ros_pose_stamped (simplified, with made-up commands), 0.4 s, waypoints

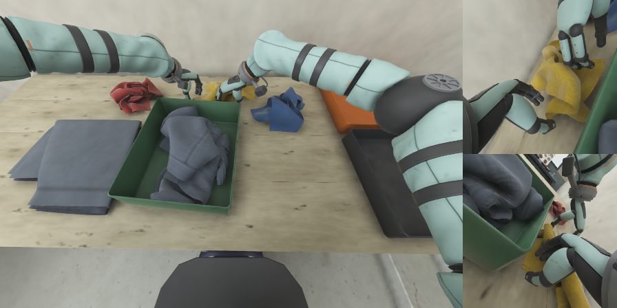R 650 6 831, 0 0 -100, 24 97 0, 33, tips 13 17 104, 18 62 105, 3 63 105. L 701 132 833, 0 0 -100, -89 45 -1, 40, tips 13 -14 104, 17 -66 105, 4 -66 105. Base. Head 0 40. Camera 239 0 1195, 52 0 -85, 0 -100 0
right_pose: {position: {x: 0.6501, y: 0.0063, z: 0.8306}, orientation: {x: 0.123, y: 0.992, z: 0.001, w: 0.000}}
right_gripper: {position: 0.0331}
right_thumb: {thumb_x: 0.0128, thumb_y: 0.0168, thumb_z: 0.1041}
right_index: {index_x: 0.0179, index_y: 0.0622, index_z: 0.1051}
right_middle: {middle_x: 0.0033, middle_y: 0.0626, middle_z: 0.1054}
left_pose: {position: {x: 0.7007, y: 0.1323, z: 0.8334}, orientation: {x: -0.522, y: 0.853, z: -0.002, w: 0.001}}
left_gripper: {position: 0.0396}
left_thumb: {thumb_x: 0.0126, thumb_y: -0.0135, thumb_z: 0.1043}
left_index: {index_x: 0.0174, index_y: -0.0656, index_z: 0.1051}
left_middle: {middle_x: 0.0037, middle_y: -0.0659, middle_z: 0.1053}
base: {forward: 0.0000, left: 0.0000, turn_left: 0.000}
head: {pan: 0.000, tilt: 0.699}

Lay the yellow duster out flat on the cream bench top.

right_pose: {position: {x: 0.6497, y: 0.0061, z: 0.8090}, orientation: {x: 0.119, y: 0.993, z: 0.001, w: 0.000}}
right_gripper: {position: 0.0334}
right_thumb: {thumb_x: 0.0130, thumb_y: 0.0158, thumb_z: 0.1039}
right_index: {index_x: 0.0179, index_y: 0.0623, index_z: 0.1050}
right_middle: {middle_x: 0.0033, middle_y: 0.0627, middle_z: 0.1059}
left_pose: {position: {x: 0.7002, y: 0.1310, z: 0.8074}, orientation: {x: -0.522, y: 0.853, z: -0.002, w: 0.000}}
left_gripper: {position: 0.0401}
left_thumb: {thumb_x: 0.0127, thumb_y: -0.0132, thumb_z: 0.1044}
left_index: {index_x: 0.0174, index_y: -0.0657, index_z: 0.1051}
left_middle: {middle_x: 0.0036, middle_y: -0.0653, middle_z: 0.1052}
